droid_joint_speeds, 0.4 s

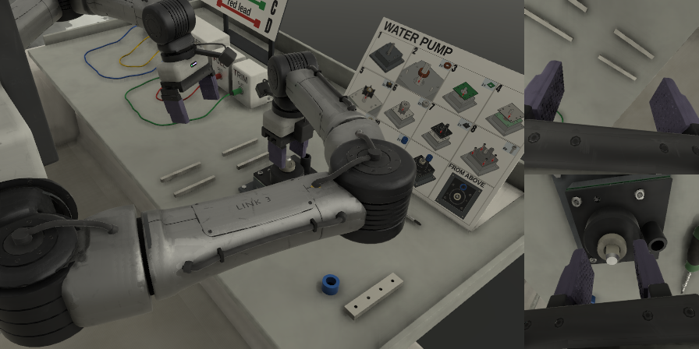R joints 91 20 -92 92 91 -88 -22, 530 -31 114, 0 1 -100, 100 8 0, 45. L joints 95 48 -88 126 93 -79 11, 428 143 174, 10 -23 -97, -92 -40 0, 94. Torso joints 579. Base. Camera 31 -610 687, 47 62 -64, 80 -59 1

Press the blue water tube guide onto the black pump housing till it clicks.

[0.07, 0.53, -0.02, 0.52, 0.03, 0.00, -0.73, 0.48, 0.01, 0.00, 0.01, 0.00, 0.02, -0.01, 0.00, 0.00, -0.009, 0.000, 0.000, 0.000]
